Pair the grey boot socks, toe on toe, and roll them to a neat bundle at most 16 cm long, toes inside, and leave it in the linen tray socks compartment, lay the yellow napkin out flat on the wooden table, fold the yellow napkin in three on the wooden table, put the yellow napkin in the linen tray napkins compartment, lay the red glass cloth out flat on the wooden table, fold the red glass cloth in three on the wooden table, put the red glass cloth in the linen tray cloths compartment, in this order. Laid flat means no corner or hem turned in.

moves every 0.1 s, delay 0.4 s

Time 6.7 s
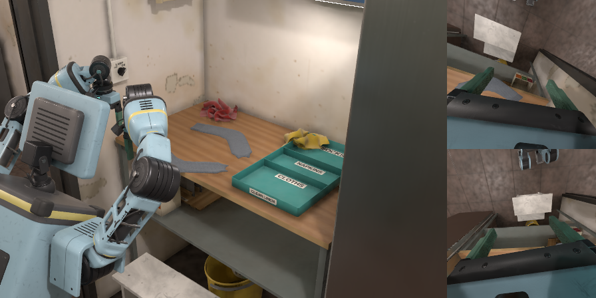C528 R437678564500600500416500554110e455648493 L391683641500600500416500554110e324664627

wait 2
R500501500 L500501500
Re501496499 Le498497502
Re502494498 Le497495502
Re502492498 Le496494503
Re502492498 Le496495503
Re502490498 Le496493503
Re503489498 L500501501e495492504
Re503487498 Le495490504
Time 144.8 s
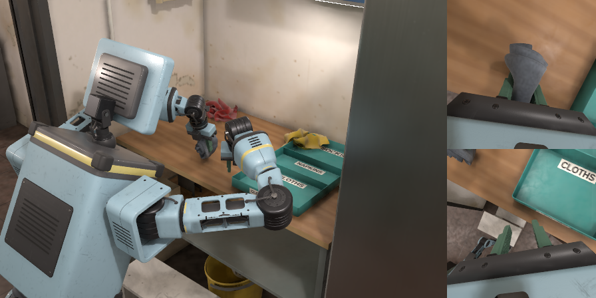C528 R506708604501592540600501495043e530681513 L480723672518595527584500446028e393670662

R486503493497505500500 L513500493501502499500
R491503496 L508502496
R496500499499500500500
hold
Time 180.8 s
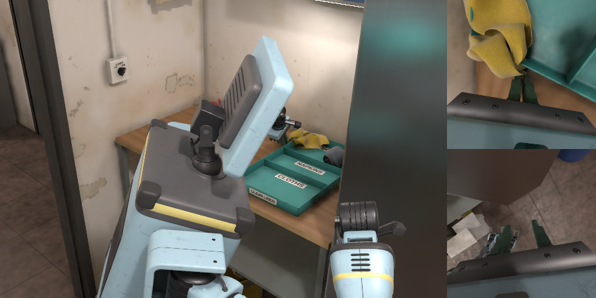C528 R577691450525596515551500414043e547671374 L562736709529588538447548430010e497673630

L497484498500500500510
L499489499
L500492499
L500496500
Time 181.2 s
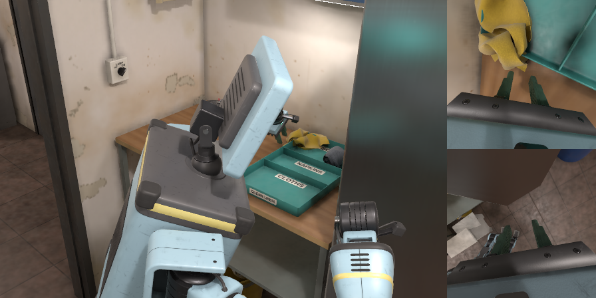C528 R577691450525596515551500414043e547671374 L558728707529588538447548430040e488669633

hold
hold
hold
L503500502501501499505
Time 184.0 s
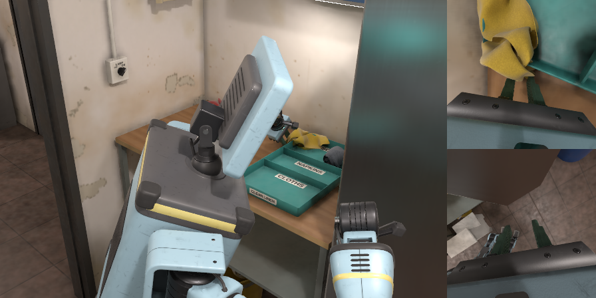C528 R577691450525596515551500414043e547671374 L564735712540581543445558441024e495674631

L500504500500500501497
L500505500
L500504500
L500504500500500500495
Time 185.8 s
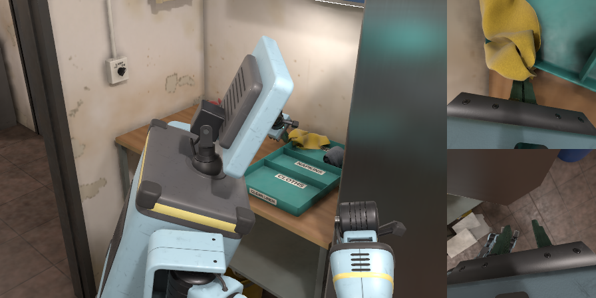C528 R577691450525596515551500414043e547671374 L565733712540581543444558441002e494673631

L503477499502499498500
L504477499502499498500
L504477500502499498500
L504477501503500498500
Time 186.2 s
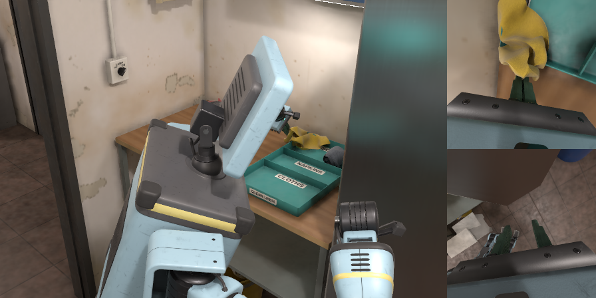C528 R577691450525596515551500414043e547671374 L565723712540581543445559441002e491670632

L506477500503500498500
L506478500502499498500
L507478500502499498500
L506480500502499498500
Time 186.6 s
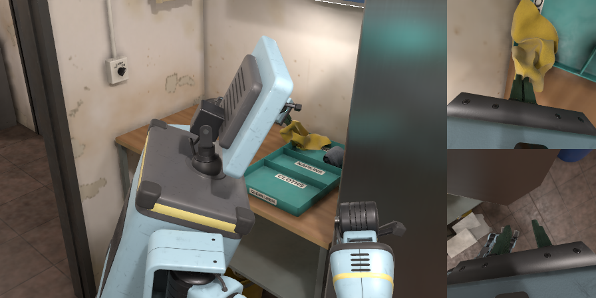C528 R577691450525596515551500414043e547671374 L567713712542578546448562442002e488667633

L505482500502500498500
L504486500
L503490500501500499500e502494500
L502495500
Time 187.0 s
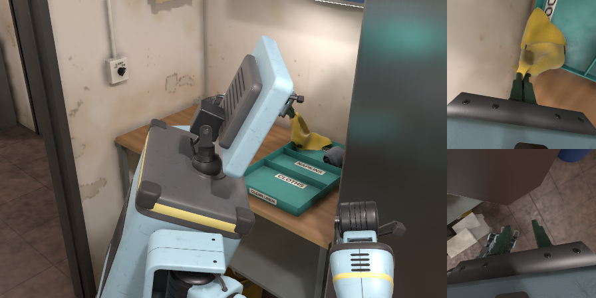C528 R577691450525596515551500414043e547671374 L569703712544575549450566444002e488665633

hold
hold
hold
hold
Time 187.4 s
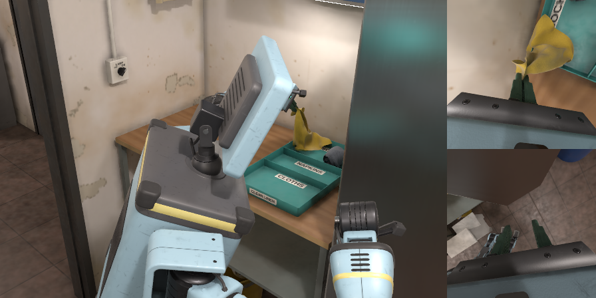C528 R577691450525596515551500414043e547671374 L571697712545573551451568445002e489664632

hold
L502494500500500499500
L505488499501500499500
L509482498502500498500
L511477498503500497500
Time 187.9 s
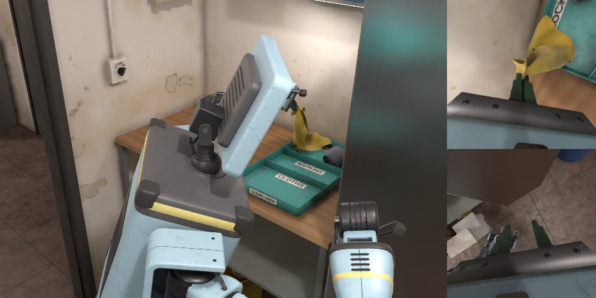C528 R577691450525596515551500414043e547671374 L571696712545573551451568446002e489663632

L511472498504500497500
L510469498504499496500
L509467498504499496500
L507467498504500496500
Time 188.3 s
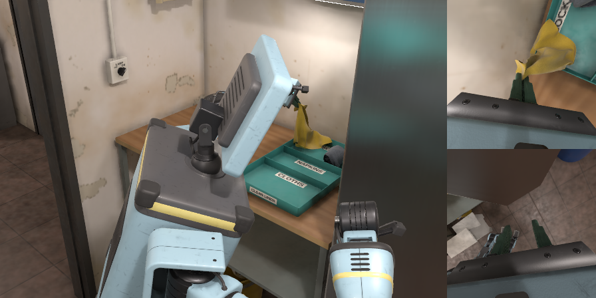C528 R577691450525596515551500414043e547671374 L573692712546572552452570447002e491662632

L504466499504500496500
L501467500503500497500
L499467499503500498500
L498467499502500498500
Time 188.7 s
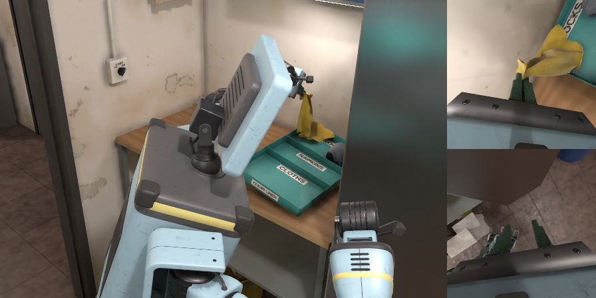C528 R577691450525596515551500414043e547671374 L578678711550565557457576451002e493660631

L497470498502500498500
L496473499502500498500
L496479500
L496485500
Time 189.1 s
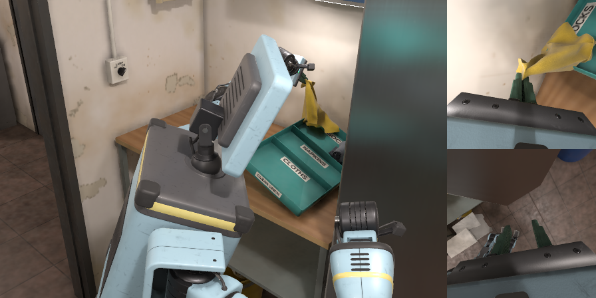C528 R577691450525596515551500414043e547671374 L578663711552561560460579455002e494657631

L498492499
hold
hold
hold
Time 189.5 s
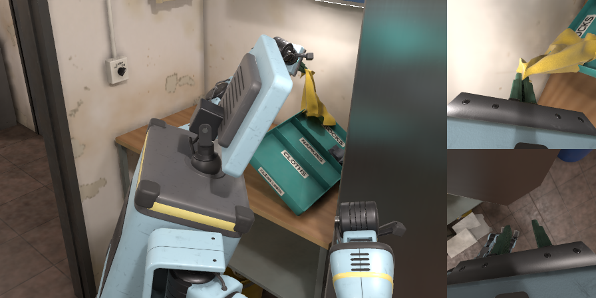C528 R577691450525596515551500414043e547671374 L577653711554559561461581456002e495653630

hold
L500499500500500499500
hold
hold
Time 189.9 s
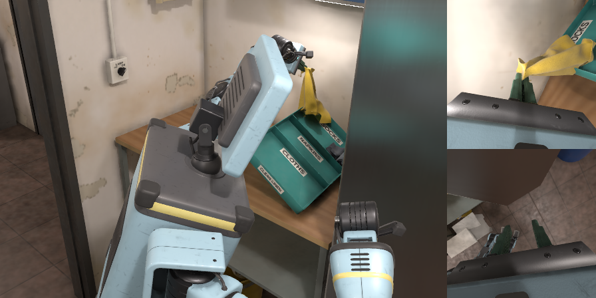C528 R577691450525596515551500414043e547671374 L576652710554559561461581456002e495653630

hold
hold
hold
hold
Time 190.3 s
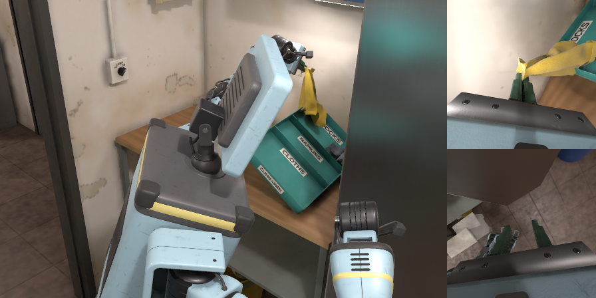C528 R577691450525596515551500414043e547671374 L577652711554558561462581456002e495653630

L500502500
L500505500
L501508500500500500500
L501510500
L501513500499500501500
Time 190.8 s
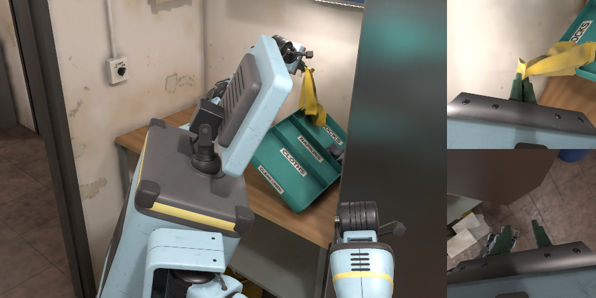C528 R577691450525596515551500414043e547671374 L577652711554558561462581456002e495653630

L501515501
L501515501499500500500
L500515501499500500500
L500515500499500501500
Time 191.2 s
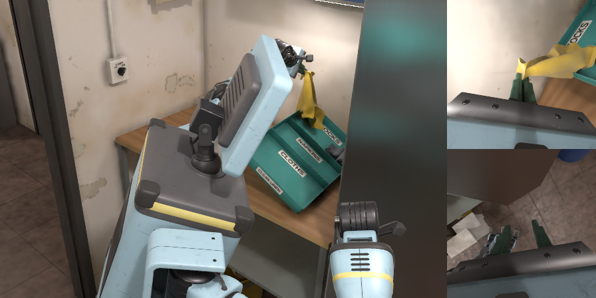C528 R577691450525596515551500414043e547671374 L577657711554559561461581456002e494654630

L501515500499500501500
L501515500
L500515500499500501500
L500515499498500501500
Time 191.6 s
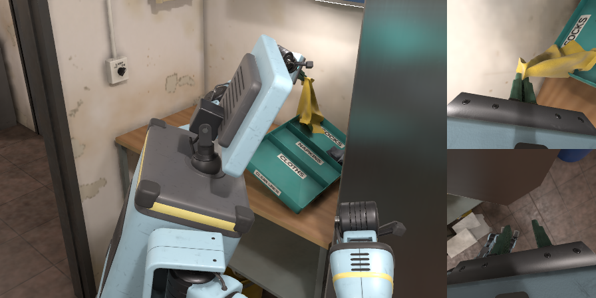C528 R577691450525596515551500414043e547671374 L577664711553560560460580455002e493656631

L499515499498500501500
L499515500498500501500
L499515500498500502500
L499515500498500502500
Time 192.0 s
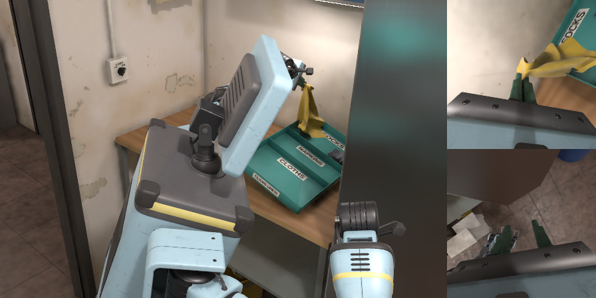C528 R577691450525596515551500414043e547671374 L578670711552562559459578454002e493658631

L498514500498500502500
L498514500497500502500
L497514500
L496515501498500502500
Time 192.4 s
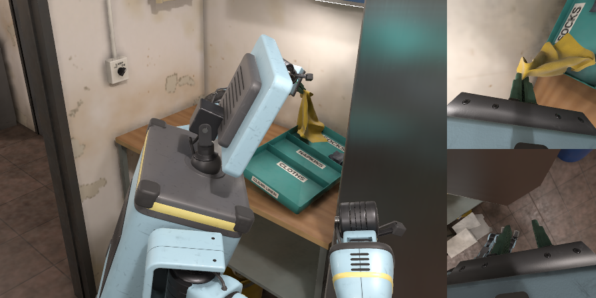C528 R577691450525596515551500414043e547671374 L577677711550565557457576451002e493660631

L496514501498500502500
L497514500497500502500
L495514501
L495513500498500501500e497499502
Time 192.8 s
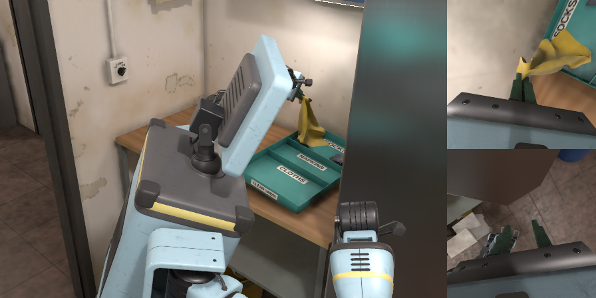C528 R577691450525596515551500414043e547671374 L576684712548568555455573449002e493661631

L495511500498500501500
L497507500498500501500
L498506500
hold
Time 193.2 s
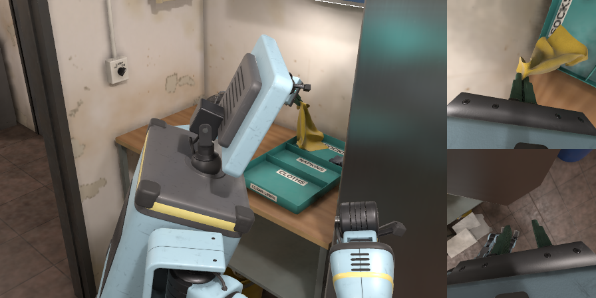C528 R577691450525596515551500414043e547671374 L575690712546571553453571447002e493663631

L499500499
hold
hold
L497501501
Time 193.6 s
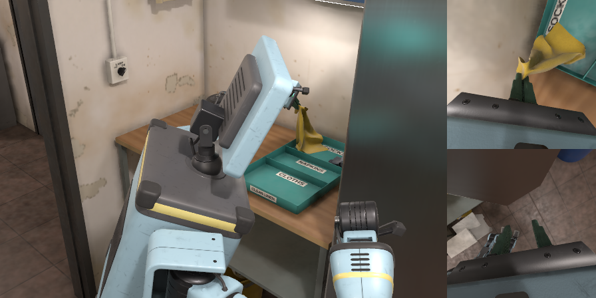C528 R577691450525596515551500414043e547671374 L573695713545573551452568445002e493663631

L493502503500499500500
L488504506500497500500
L485505507501496500500
L483508508501496499500
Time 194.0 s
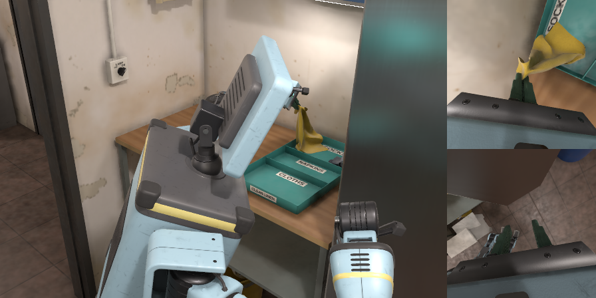C528 R577691450525596515551500414043e547671374 L573695712545573551452568445002e492663632

L482509509501496499500
L482510509501496499500
L482511508501496500500
L483513508500496500500
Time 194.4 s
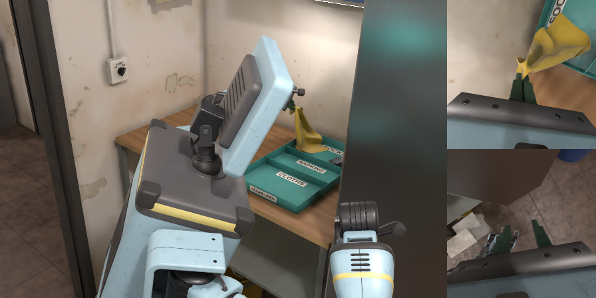C528 R577691450525596515551500414043e547671374 L568697715543572554455569444002e489663632

L483513508500496500500
L483514508500496500500
L484515508500496500500
L485516508500496500500
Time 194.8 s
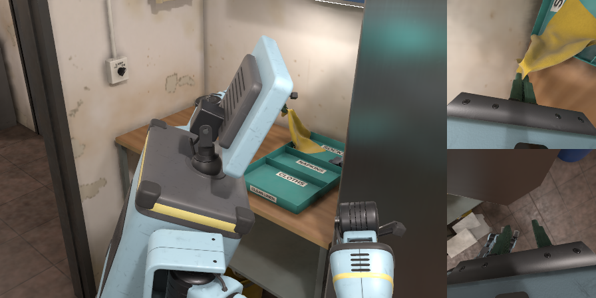C528 R577691450525596515551500414043e547671374 L560702719540571558459570442002e483665633

L486516508500496500500
L486516507500497500500
L487516506500497500500
L488516506500497500500
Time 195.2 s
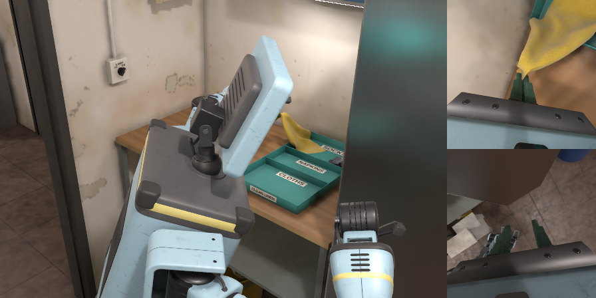C528 R577691450525596515551500414043e547671374 L553708722537571560462570440002e480666634

L491514505500497500500
L493511504
L495508502500498500500
L497504501
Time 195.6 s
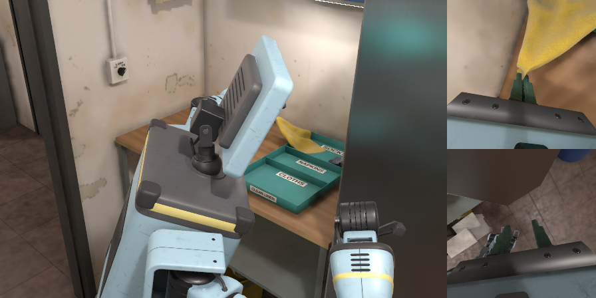C528 R577691450525596515551500414043e547671374 L547715725534571562466570438002e478667634

hold
hold
hold
L499500501
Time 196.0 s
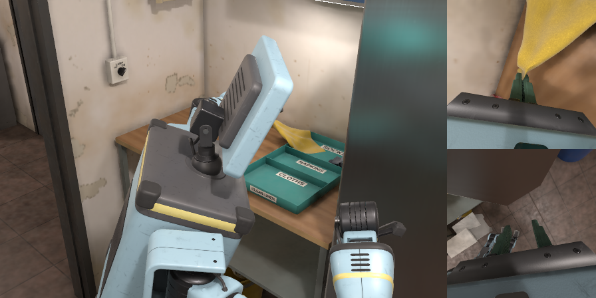C528 R577691450525596515551500414043e547671374 L544719727532571563467570437002e478668634

L498500501
L496500502500500499500
L495500504501499499500
L493500505
L493501505
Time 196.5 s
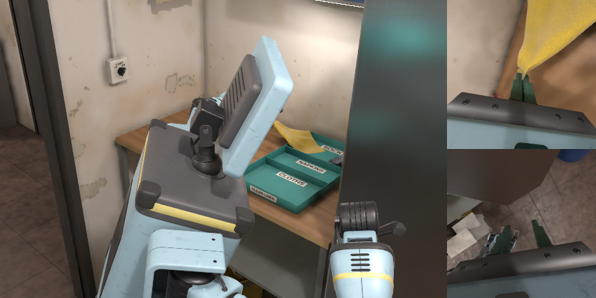C528 R577691450525596515551500414043e547671374 L544720727532571563468570437002e478668634

L493500505501499500500
L493500504501499499500
L492499505501499499500
L492500505
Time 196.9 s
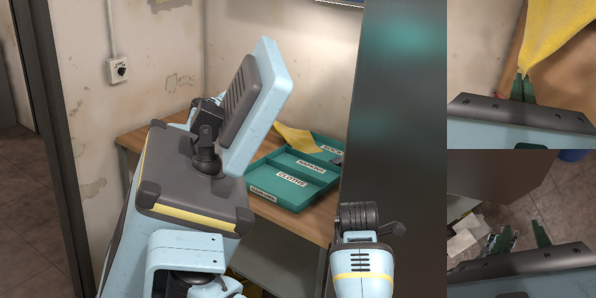C528 R577691450525596515551500414043e547671374 L541720729532570564469571437002e477668634

L493500505501499500500
L494500504
L495500503
L496500503
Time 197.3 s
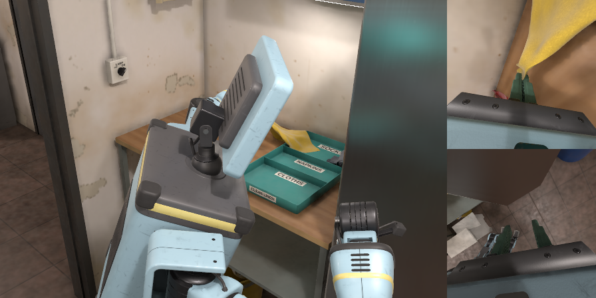C528 R577691450525596515551500414043e547671374 L539720730532569565470572438002e476668634

hold
L500500500
hold
hold
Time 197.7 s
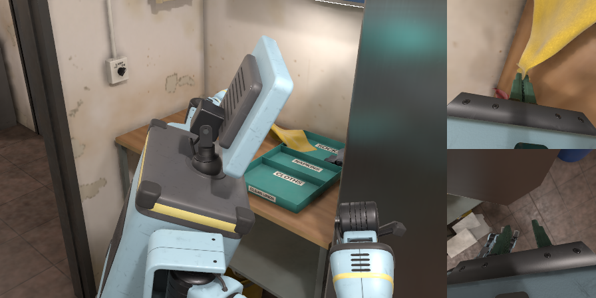C528 R577691450525596515551500414043e547671374 L536720732531569566470573438002e475668634

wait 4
L501498500
L503496499
L505494497
L506493496
L507492496501501500500
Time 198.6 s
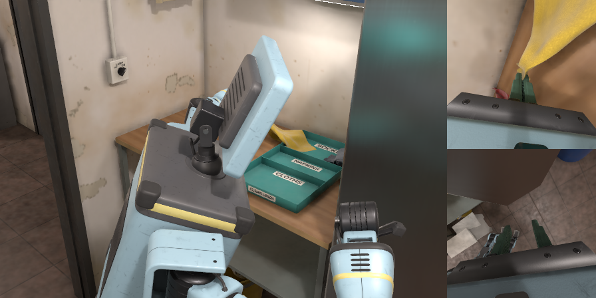C528 R577691450525596515551500414043e547671374 L536720732531569566470573438002e475668634

L508491496
L509491496500501499500
L509491496
L510491495
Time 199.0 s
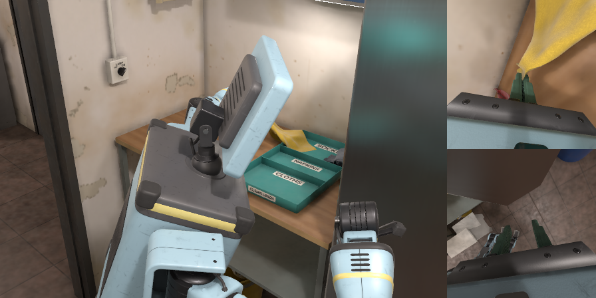C528 R577691450525596515551500414043e547671374 L538717731531569566470573438002e475668634

L510492495500501500500
L509492495
L509492496
L509493495501501500500
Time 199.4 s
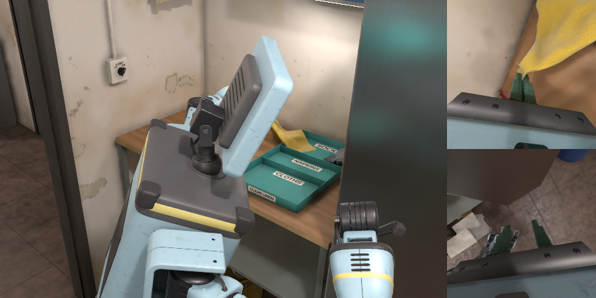C528 R577691450525596515551500414043e547671374 L541714729533568566470573439002e475667634

L510493494
L510493494500501499500
L510493495
L510492496500501500500
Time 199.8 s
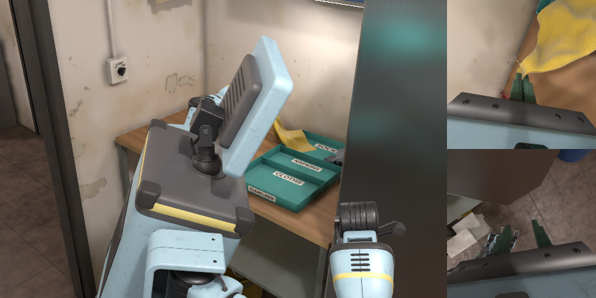C528 R577691450525596515551500414043e547671374 L546710727533568565469573439002e476667634

L510491496501501500500
L507490497501501500500
L505488498
L503487500501501499500
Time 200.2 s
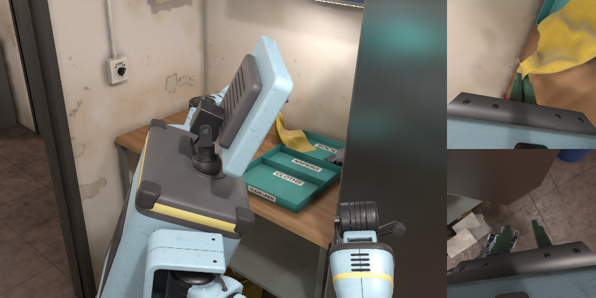C528 R577691450525596515551500414043e547671374 L550706725535567565469574440002e477666634

L500487501
L498487502
L498488503
L498489503
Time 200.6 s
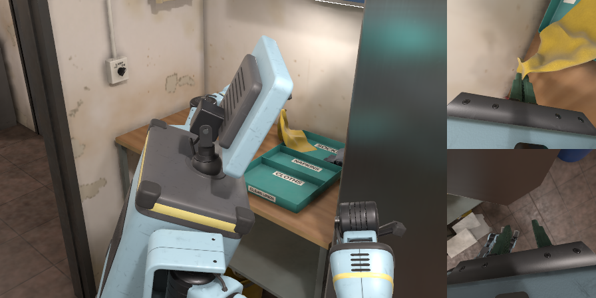C528 R577691450525596515551500414043e547671374 L553702724536567565468575442002e478666634

L497489503501500499500
L496491503
L497493502
hold
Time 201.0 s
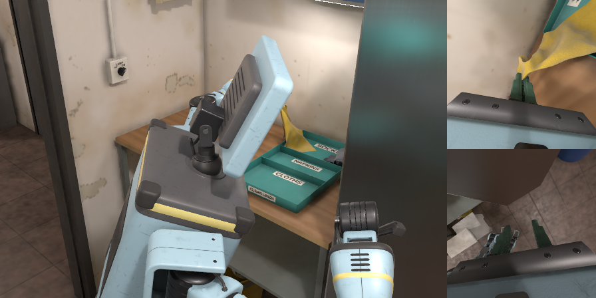C528 R577691450525596515551500414043e547671374 L553697725536566566468575442002e478665634

L500497499
hold
L500499500
hold
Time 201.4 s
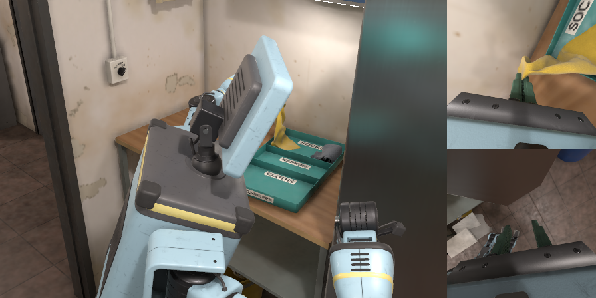C528 R577691450525596515551500414043e547671374 L551693726537565566468576443002e478665634

hold
hold
hold
hold
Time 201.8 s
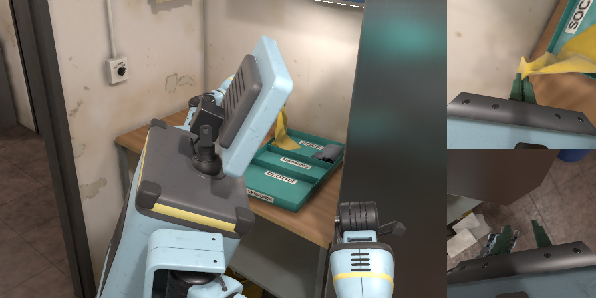C528 R577691450525596515551500414043e547671374 L552693726537565566468576443002e478665634

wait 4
L502499498
L505499497500501500500
L508499495500502500500
L510499493499502500500
L513499492499503500500
L514499492499503500500
L514499491499503500500
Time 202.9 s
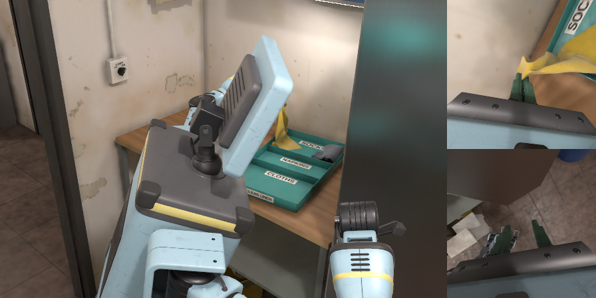C528 R577691450525596515551500414043e547671374 L553693725537565566468576443002e479665634

L514500491499503501500
L514500490500503501500
L514500490499503500500
L513499490499503500500
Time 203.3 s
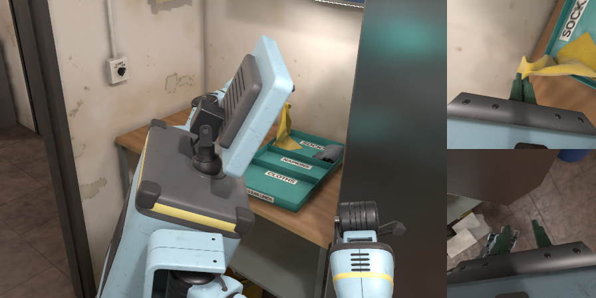C528 R577691450525596515551500414043e547671374 L558693722539567563465575443002e481665634

L513499490499503500500
L514500489499504500500
L514500489499504501500e507496499
L513499489499503501500
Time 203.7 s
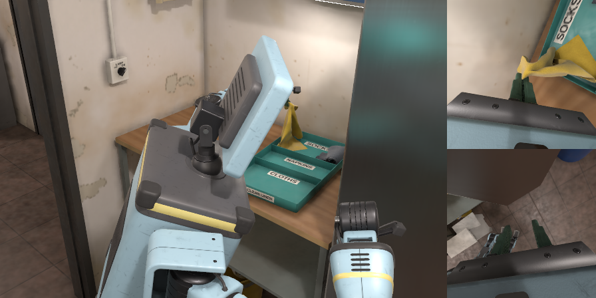C528 R577691450525596515551500414043e547671374 L564694718542568561462574444002e484665633

L513499489499502500500
L513501489499503500500
L512499489499503501500
L511499490499503501500
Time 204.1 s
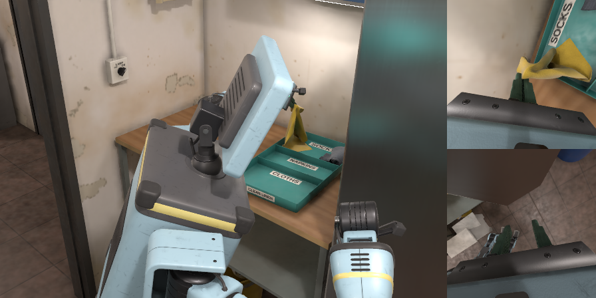C528 R577691450525596515551500414043e547671374 L570694714544569558458572445002e487664633

L511499490
L508500492499502500500
L505499495
L502499498
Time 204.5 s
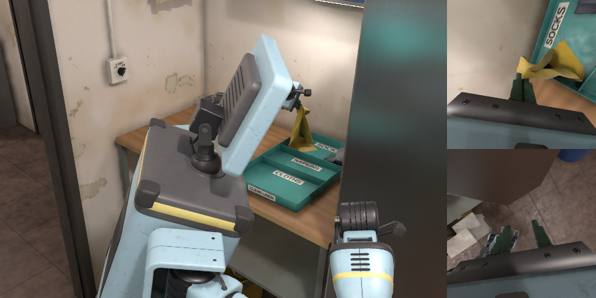C528 R577691450525596515551500414043e547671373 L575694710545570555456572446002e490664632

hold
L499499499
hold
hold
